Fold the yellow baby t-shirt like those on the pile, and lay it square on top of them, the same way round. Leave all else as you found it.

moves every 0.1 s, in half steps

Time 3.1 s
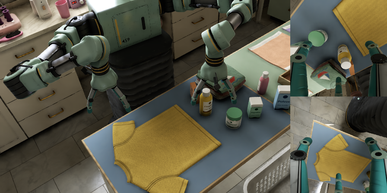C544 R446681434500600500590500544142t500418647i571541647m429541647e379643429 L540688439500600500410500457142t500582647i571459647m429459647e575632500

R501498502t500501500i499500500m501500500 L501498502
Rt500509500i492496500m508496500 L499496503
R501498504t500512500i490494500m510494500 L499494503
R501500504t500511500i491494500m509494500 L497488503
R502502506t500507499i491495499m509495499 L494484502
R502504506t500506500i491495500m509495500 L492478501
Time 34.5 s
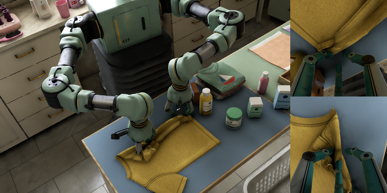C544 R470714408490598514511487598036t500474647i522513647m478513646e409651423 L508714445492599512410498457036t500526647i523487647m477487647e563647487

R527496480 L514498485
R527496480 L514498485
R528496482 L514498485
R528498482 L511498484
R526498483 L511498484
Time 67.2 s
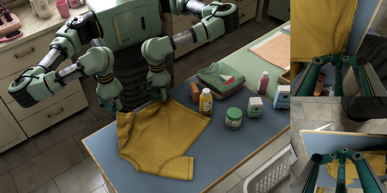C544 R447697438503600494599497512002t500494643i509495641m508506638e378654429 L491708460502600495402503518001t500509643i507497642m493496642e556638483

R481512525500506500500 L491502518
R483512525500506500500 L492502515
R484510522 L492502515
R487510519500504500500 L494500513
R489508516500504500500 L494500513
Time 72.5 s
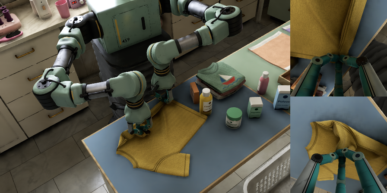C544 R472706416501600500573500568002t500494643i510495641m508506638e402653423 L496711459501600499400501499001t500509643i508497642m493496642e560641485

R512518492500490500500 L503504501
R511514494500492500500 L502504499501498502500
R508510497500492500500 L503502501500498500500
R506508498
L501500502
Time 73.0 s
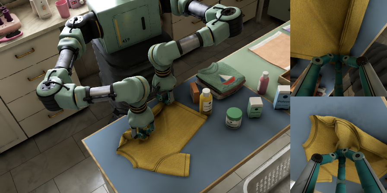C544 R474710414501600500569499572002t500494643i510495641m508506638e404654423 L496712459500600500400500497001t500509643i508497642m493496642e560642485

hold
hold
hold
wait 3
R503500501
R504502501 L503500501
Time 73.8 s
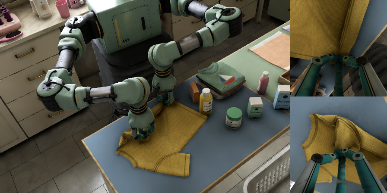C544 R474710414501600500569499573002t500494643i510495641m508506638e404655423 L496712459500600500400500497001t500509643i508497642m493496642e560642485

R508504499 L504502501
R509506497 L506504500
R511508496 L506504500
R511508494 L506506500
R511508496 L506506500
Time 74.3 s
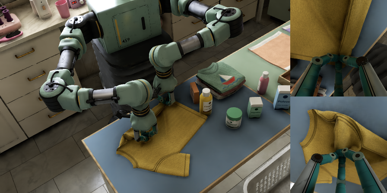C544 R476712413501600500569499573002t500494643i510495641m508506638e406656423 L497714458500600500400500497001t500509643i508497642m493496642e561643486

R511508496 L506506500
R509506497 L504504501
R508504497 L504502501
R504502499
hold
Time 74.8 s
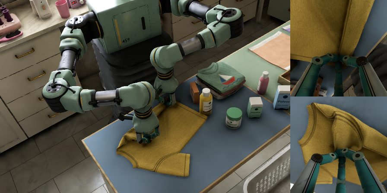C544 R477714412501600500569499573002t500494643i510495641m508506638e408657423 L498715458500600500400500497001t500509643i508498642m493496642e561644486

L501498502
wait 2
Rt500521484i470489475m515485481 Lt500478485i473514476m527516475
Rt500505495i485497491m500495496 Lt500493495i487505491m513507491
Rt500485502i507509502m479507506 Lt500510502i507494502m493496502
Rt500479504i517515505m470512509 Lt500516503i515489504m485491504
Rm475512508 Lt500518504i517488505m483489504
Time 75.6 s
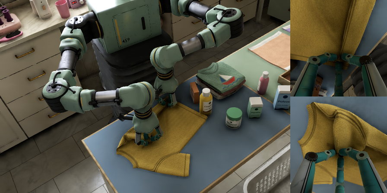C544 R478714412501600500569499573024t500478646i519504645m488513644e408657423 L498715458500600500400500497022t500521645i516491645m484491645e561644486

Ri509513503m483503504 Lt500510502i511493503m489493503
Rt500497500 Lt500503501i504498501
Rm496498501 Lt500499500m499500500
R501494502 L501496502i499500500m501500500
R501490502 L501492502
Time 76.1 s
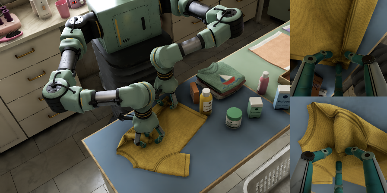C544 R477714411501600500569499573040t500472646i524514646m476514647e408657423 L498715458500600500400500497037t500526647i523487647m477487647e561644486

R501482502 L501486502
R501474504 L499480503
R501466504 L499474503
R499464504 L499470503
R499466503 L501468502
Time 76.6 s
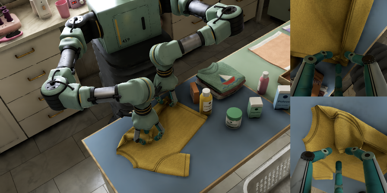C544 R478709412501600500569499573040t500472646i524514646m476514647e408654423 L498711458500600500400500497036t500526647i522487647m478487647e561641486

R498472501 L501468502
R499476496 L501470502
R496480489 L502472499
R492484482 L503474497
R489486472 L506474492
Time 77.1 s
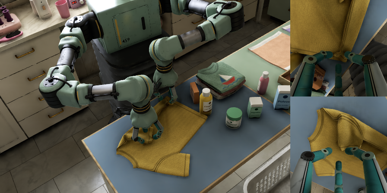C544 R477705409501600500569499573040t500472646i524514646m476514647e407651423 L498705457500600500400500497036t500526647i522487647m478487647e561637487

R485486467 L507476489
R483488461 L508478485
R483490461 L508478480
R483492461 L509478478
R484494465 L510480473
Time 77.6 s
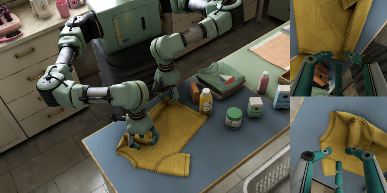C544 R473703401501600500569499573040t500472646i524514646m476514647e406649423 L500701454500600500400500497036t500526647i522487647m478487647e561634487

R485498469 L512482473
R487504473 L513484470
R487508475 L514486472
R489510480 L513488475
R493508485 L510492480
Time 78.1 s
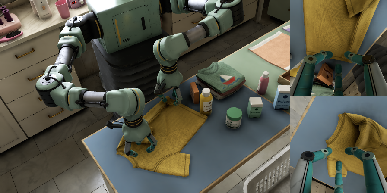C544 R471705396501600501569499573040t500472646i524514646m476514647e405649423 L502699447500600500400500497036t500526647i522487647m478487647e560632487

R496506493 L506494487
hold
hold
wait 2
R501500502
R501506502
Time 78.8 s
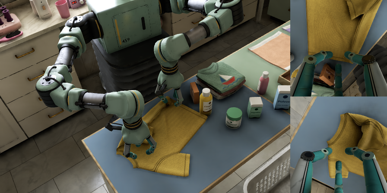C544 R470706395501600500569499573040t500472646i524514646m476514647e405649423 L503698446500600500400500497036t500526647i522487647m478487647e560632487

R501514504
R501518504
R500522506
R499522504
R499524504
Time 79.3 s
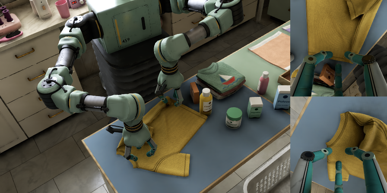C544 R470710395501600500569499573040t500472646i524514646m476514647e405652423 L503698446500600500400500497036t500526647i522487647m478487647e560632487

R499524504
R501524504
R501522504
R501520504
R499516504
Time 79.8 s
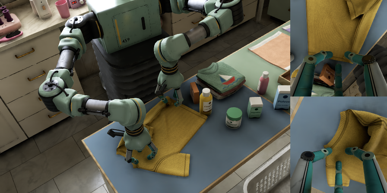C544 R470715395501600500569499573040t500472646i524514646m476514647e405655423 L503698446500600500400500497036t500526647i522487647m478487647e560632487

R499508503
R496502499
R492498496
R489498493
R488498489
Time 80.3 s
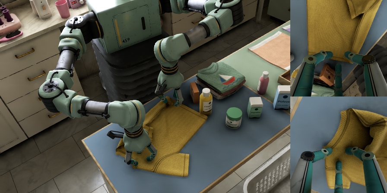C544 R469717394501600500569499573040t500472646i524514646m476514647e404656423 L503698446500600500400500497036t500526647i522487647m478487647e560632487

R485498488
R485498486
R485498486m500499500
R485496486t500499501
R485496488
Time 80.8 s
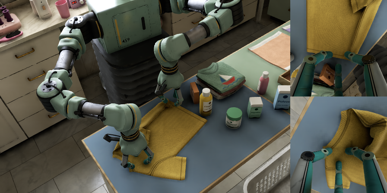C544 R467717391501600500569499573040t500472646i524514646m476514647e403656423 L503698446500600500400500497036t500526647i522487647m478487647e560632487

R485498488
R485498488t500499500
R485498488
R485498486
R485498488
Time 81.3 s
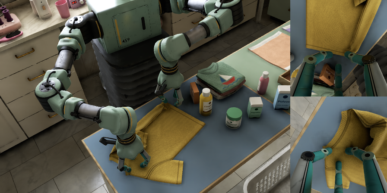C544 R464717388501600500569499573040t500472647i524514646m476514647e402655423 L503698446500600500400500497036t500526647i522487647m478487647e560632487

R485498488
R489498491
R492496494
R495490497
R498482501
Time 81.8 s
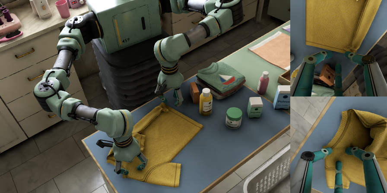C544 R461716386501600500569499573040t500472647i524514646m476514647e401655423 L503698446500600500400500497036t500526647i522487647m478487647e560632487

R499474503
R501466504
R503464503t500501500
R509462501
R516466499
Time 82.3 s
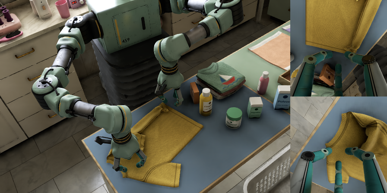C544 R461711386501600500569499573040t500472647i524514646m476514647e401652423 L503698446500600500400500497036t500526647i522487647m478487647e560632487

R522468497
R530470496
R534472495
R535478497
R530482496
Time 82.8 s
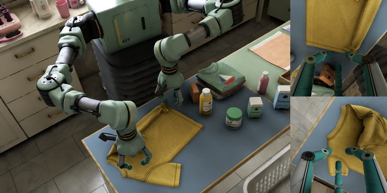C544 R467706384501600500569499573039t500472647i524514646m476514647e407648423 L503698446500600500400500497036t500526647i522487647m478487647e560632487

R520488497
hold
hold
hold
R501496504498496501500t500501500m501500500 L501496502
R505496503498494501500t500505499i495497499m506497498 L502496499500498500500
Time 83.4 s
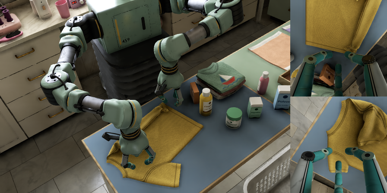C544 R469705384501600500568499573039t500473647i524514646m476514647e410647423 L503698446500600500400500497036t500526647i522487647m478487647e560632487

R507494502498488501500t500501500i499499500m501499500 L505496496
R511494501498486501500t500505498i494496498m507496498 L506498492
R513492500497480499500t500499501i501500501m499501501 L507498489500498500500
R516492499497476499500t500498501 L506500487500496500500
R518492498497470499500 L508500487
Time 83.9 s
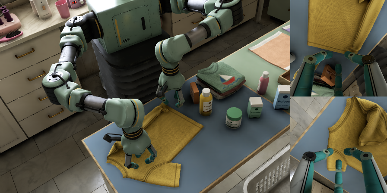C544 R471704383501600499560500580033t500475647i521512646m479512646e411647423 L504698444500600500400500496036t500526647i522487647m478487647e559632486

R520492497496466499500t500499500m498501500 L510500486500496500500
R522492497496464499500 L511500484498496501500
R522492497496462499500 L511500482498494501500
R524492496496460499500 L511500482
R524492496495460497500 L512500479499494498500
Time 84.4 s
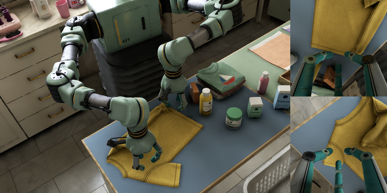C544 R476703382502600497538502592036t500474647i522513647m478513646e415645423 L505699440500600500400500492036t500526647i522487647m478487647e559632486

R524492496495460497500 L512500479
R524494496495460497500 L512502479499494498500
R524494496496458499500 L511502482
R524496496496458499500 L511502482498494501500
R522494497496458499500 L511502484498494501500
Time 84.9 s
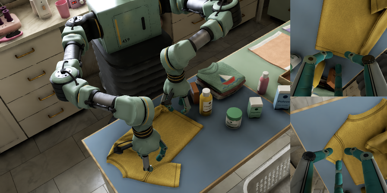C544 R481702380504600495511505599036t500474647i522513647m478513646e419644423 L508700436501600500401501489036t500526647i522487647m478487647e557633485

R523496499495458497500 L511502484
R523494499495458497500 L511504484499496498500
R523496499495458497500 L511504482499496498500
R523496499495460497500 L511504482499494498500
R522496497493460498500 L511504484498494501500
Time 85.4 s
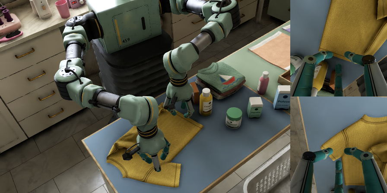C544 R485702379507600494482508598036t500474647i522513647m478513646e422644423 L510701431501600499401501486036t500526647i522487647m478487647e556634484

R523496499493460498500 L512504485498494501500
R523496499496458499500 L512504485498494501500
R523498499496458499500 L515506487
R523498499496458499500 L515506487499496498500
R521500499496458499500 L517508488499494498500
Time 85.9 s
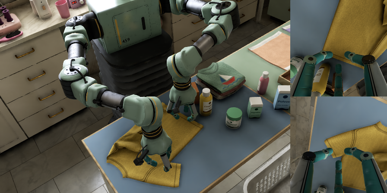C544 R490702378510599493455511588036t500474647i522513647m478513646e426644424 L513702428501600499402501482036t500526647i522487647m478487647e556635484

R521500499495458497500 L515508489
R521502499495458497500 L517508488498494501500
R521504499495460497500 L517508488498496501500
R522506501496460499500 L518508490498494501500
R522508501496460499500 L518510492499494498500
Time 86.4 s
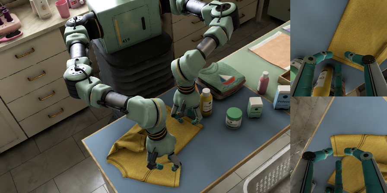C544 R495703378514599493432514571036t500474647i522513647m478513646e430644424 L516704425502600498402501478036t500526647i522487647m478487647e556637483

R521510499496458499500 L518512492499494498500
R519512500495458497500 L520512491
R520514502495458497500 L520512491500496500500
R519514500495460497500 L521512493498494501500
R520512502496462499500 L519512494
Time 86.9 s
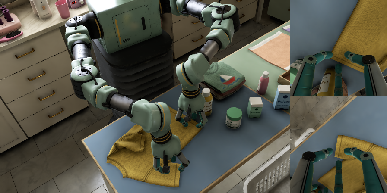C544 R499706377516598494414517548036t500474647i522513647m478513646e434646425 L520707423502600498403502475036t500526647i522487647m478487647e556638483

R518512503496464499500 L519510494498494501500
R516510503496466499500 L518510496
R513510502495470497500 L514510497500496500500
R511508503496474499500 L512508498
R509508503497478499500 L510506499499498498500
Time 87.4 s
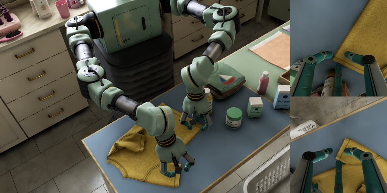C544 R502709377518598496405519527036t500474647i522513647m478513646e438648427 L523710421502600498404501472036t500526647i522487647m478487647e557640484

R506506504497484499500 L508504499499498498500
R504504505499488498500
L503500501
hold
hold
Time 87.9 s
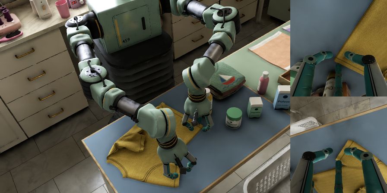C544 R504710377519598497404520519036t500474647i522513647m478513646e440649427 L525711421503600498404502471036t500526647i522487647m478487647e557641484

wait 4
R497496505
hold
hold
R497500505 L501500502
R497502505 L501504502
R497508505 L501508504
R497510505 L503512503
R497514505 L503512503
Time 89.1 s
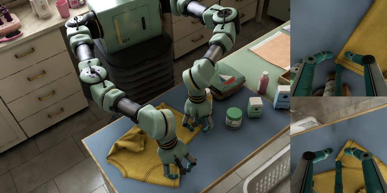C544 R503711377519598497404519519036t500474647i522513647m478513646e440650427 L525712421503600498404502471036t500526647i522487647m478487647e557642483

R498514507 L503514503
R496514508 L503514503e499522498
R496514508 L503514503
R496514508 L503514503
R498514507 L501514502
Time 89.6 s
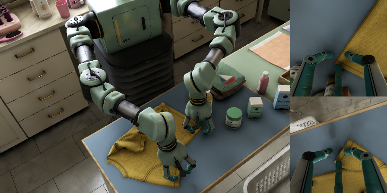C544 R503715377519598497404519519036t500474647i522513647m478513646e439652427 L526716421503600498404502471036t500526647i522487647m478487647e558645484

R497512505 L501512502
R497508505 L501508502
R497504505
L501504502m499500500
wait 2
Rt500503499i497499499m502499499 L499504503t500496499i494504498m505504498
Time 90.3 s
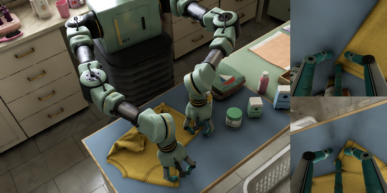C544 R503716377519598496404520519035t500474647i522512646m478513646e439653427 L526717421503600498404502471036t500526646i522487647m478487646e558646483

R497502505t500510496i488494495m511494495 Lt500484494i480512490m519512491
R496502506t500504500i497499500m503498500 L497504503t500473486i468519478m532519479
R493500504t500502501i498500502m501500502 L495502504t500471482i467519472m534519472
Rt500500502i501501503m499501503 L493498504t500479487i478513482m524514481
R493498504t500503501i499500502m501500502 L493496504
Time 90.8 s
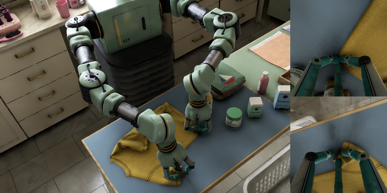C544 R503717377519598497404520519022t500480646i515508646m483509646e438653426 L525718421503600498404502471000t500511641i504497638m495496638e557646483

R493500504t500504500i499500501m503499501 L492496503t500479487i478513482m523514481
R493502504t500506498i493496497m507496497 Lt500476485i476514480m525515479
R493502504t500516492i480489488m520489488 L494498502t500475483i475514478m527516477
R494500506t500504501i497499501m503499501 L494498502t500474483i474515477
R496498506i504503504m496503504 Lt500473482i473515476m528517475
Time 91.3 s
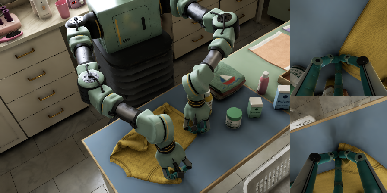C544 R502717378519598497404519519004t500489644i508504644m490504644e437653426 L524717421503600498404502471000t500511644i504497640m494496641e557646483

R496496506t500507497i490495495m510496495 L493500504
R495500504t500522486i473485479m527485479 L495500504t500473481i473516474m529518473
R495500504t500530477i464480465m536480465 L495500504
Ri465481466m535481467 Li472517474
Rt500527479 L497500503
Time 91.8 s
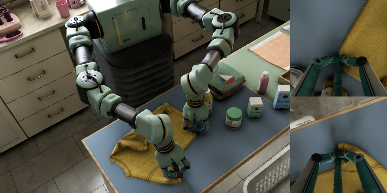C544 R501717378519598497404519519000t500492644i507502644m491502644e436653426 L523717421503600498404502471000t500510644i504497641m494495642e556646483

Ri466483467
L499500503i472517473m529518472
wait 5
R497494505498500501500
R497492505497500499500 L499498503497500499500
R496488506494500496500 L499496504497500497500
R496484506494500494500e475508496 L499492504494500494500
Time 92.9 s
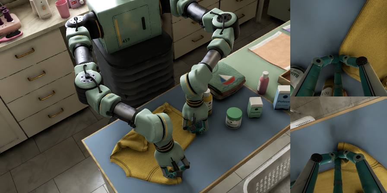C544 R501717378520598496404520519000t500492644i507502644m492502644e434653425 L523717421503600497404502471000t500510644i504497641m494495642e557646483

R494478508492500490500 L499490504493500492500
R492474509490500489500 L497486505491500491500
R491472511489500487500 L497484505491500491500
R491468511487498485500 L496482506488500489500
R490468514487498485500 L496484506488500489500
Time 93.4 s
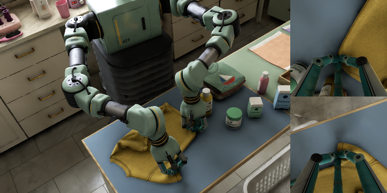C544 R500712379527596489406529517000t500492644i507502644m492502644e424653423 L523715421509599491405507471000t500510644i504497641m494495642e557643483

R488466515486498484500 L494484508487500487500
R488468515485500482500 L494484508487500487500
R486470515485500482500 L494484508487500485500
R485472518485500482500 L494486508487500485500
R485470518485498482500 L495488510487500485500
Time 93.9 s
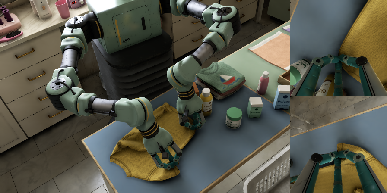C544 R497706381539590480410541513000t500492644i507502644m492502643e410654423 L522712422519597482405513470000t500510644i504497641m494495642e557640484

R485474520485498482500 L495488510487500485500
R484474520485498480500 L493488511485500486500
R482478521484500482500 L493488511485500486500
R480478522484500482500 L492490513485500486500
R480478523484500482500 L492490513487500485500
